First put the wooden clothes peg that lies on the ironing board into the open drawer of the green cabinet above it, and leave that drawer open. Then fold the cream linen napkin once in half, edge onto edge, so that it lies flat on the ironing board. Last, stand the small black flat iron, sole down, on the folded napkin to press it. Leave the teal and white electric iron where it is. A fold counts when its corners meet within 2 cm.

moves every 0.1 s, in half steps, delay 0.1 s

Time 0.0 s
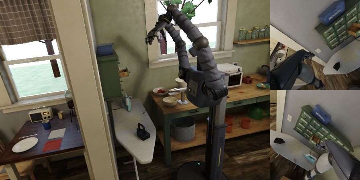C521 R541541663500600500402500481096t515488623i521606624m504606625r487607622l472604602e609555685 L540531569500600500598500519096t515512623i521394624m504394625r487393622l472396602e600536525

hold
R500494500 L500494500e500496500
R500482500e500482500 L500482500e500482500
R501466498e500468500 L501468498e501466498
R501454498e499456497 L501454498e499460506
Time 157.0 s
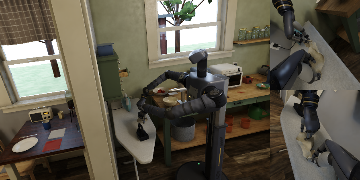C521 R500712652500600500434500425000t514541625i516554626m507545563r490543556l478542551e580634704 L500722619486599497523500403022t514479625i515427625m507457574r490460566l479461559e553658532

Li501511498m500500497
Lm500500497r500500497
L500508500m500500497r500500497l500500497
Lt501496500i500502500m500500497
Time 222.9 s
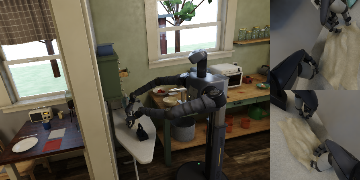C521 R471720642515598513426520436009t515530624i515564625m507543575r490540566l478539559e549645684 L468719593480597490590514458000t515460623i516446625m506456568r490458560l478460554e551657529

R497500497t500504500i500495500
R497500497t500504500i500495500
R497500497t500504500i500495500
R496502494t500505500i501495500
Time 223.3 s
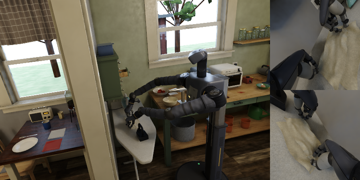C521 R470720641515598513426520436001t515535624i516558626m507543575r490540566l478539559e548645683 L468719593480597490590514458000t515460623i516446625m506456568r490458560l478460554e551657529

R495502496t500505500i501495500
R497500497t500505500i501495500
R497500497t500505500i501495500
Rt500506500i501494499
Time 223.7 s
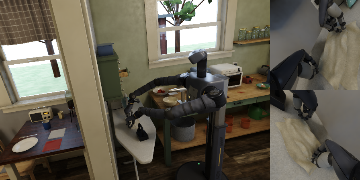C521 R469720640515598513426520436000t515540625i517554626m507543575r490540566l478539559e548646682 L468719593480597490590514458000t515460623i516446625m506456568r490458560l478460554e551657529

Rt500507499i501494498
Rt500507499
Rt500507497i500494498m500500499
Rt501514496i501489496m500500497r500500497l501500498
Rt502517495i502487495
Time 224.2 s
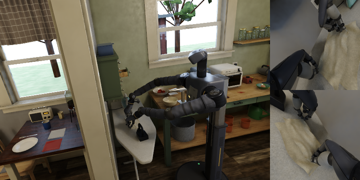C521 R469720640515598513426520436000t514539626i517551625m507543575r490540566l478539559e547646682 L468719593480597490590514458000t515460623i516446625m506456568r490458560l478460554e551657529

Rm500500497r500500497l501501497
R502498501m500500497r500500497l501500497
R504490506496496505500t502518495i502486495m500500497l501500498
R509482513489492510500m500500497r500500497l500500498
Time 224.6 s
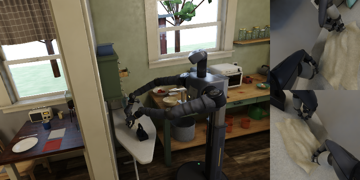C521 R469720640515598513426520436000t514540626i517551625m507543571r490540562l479540556e547646682 L468719593480597490590514458000t515460623i516446625m506456568r490458560l478460554e551657529

R516482523483488514500m500500497r500501497l500500498
R519488526478486519500m500500497l500500498
R518496528478484519500m500500497r500501497l500501498
R517502530481486518500m500500497l500501498
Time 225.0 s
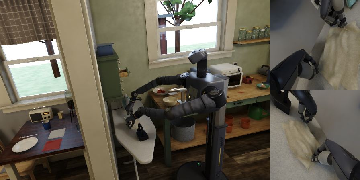C521 R471717644504600503431505428000t513542626i516552626m507544568r490541559l479540553e555646689 L468719594480597490590514458000t515460623i516446625m506456568r490458560l478460554e551657529

R514510526483488514500m500500497r500501498
R514514522486490511500m500500497l500501499
R511514518489492510500m500500497r500501499
R510512518491494509500r500501499
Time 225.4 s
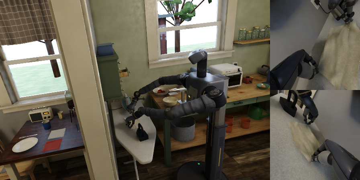C521 R474719649493599490438488422000t513542626i516552626m506545565r490541557l478541552e562648693 L468719593480597490590514458000t515460623i516446625m506456568r490458560l478460554e551657529

R507508510
R503504503r499501499
hold
hold
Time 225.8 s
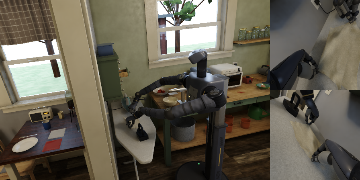C521 R475720651489598486441483421000t513542626i516552626m506545563r490542556l478541551e564649694 L468719594480597490590514458000t515460623i516446625m506456568r490458560l478460554e551657529

Lt500498500
Lt500501501i500498500m500500502r500501502l501500502
Lt500508501i499492500m500500505r500500502
Lt500512501i499489501m500500505r500500502l500500502
Li499490500m500500505r500500502l500500502
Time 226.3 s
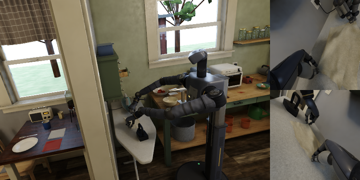C521 R476720651490599486441483421000t513542626i516552626m506545563r489543556l478541551e564649694 L468719594480597490590514458000t515464624i516442625m506457571r490459562l479460556e551657529

Li499494500m500500502r500500502
Lm500500501r500500502l500500502
Lr500500502
hold
Lr500501501l501500501
Lr500501501
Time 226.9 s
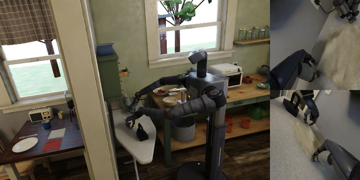C521 R475720651490599486441483421000t513542626i517552626m506545563r489543556l478541551e564649694 L468719594480597490590514458012t515473625i515434625m506456574r490459565l479460559e551657529

hold
Ll500501501
hold
L500496500
L500486500
L501474498
L505466502502502496500
